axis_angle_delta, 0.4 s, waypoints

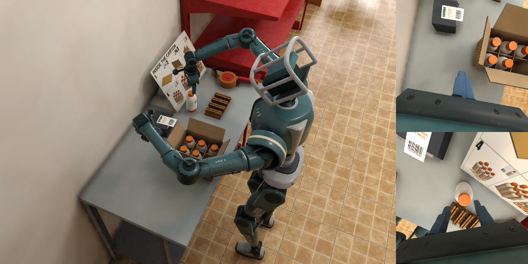R 555 -211 1044, 0 0 -100, 71 -71 0, 55. L 551 229 1117, -1 -34 -94, -100 4 0, 0. Base. Camera -48 1089 2432, 25 -58 -78, -92 -39 -1

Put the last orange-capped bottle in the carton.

right position: 0.3 -0.1 -0.5; rotation: 0.55 -0.45 -0.70 0.2; gripper: 5.8
left position: 0.0 0.0 0.0
base: 0.0 0.0 0.0
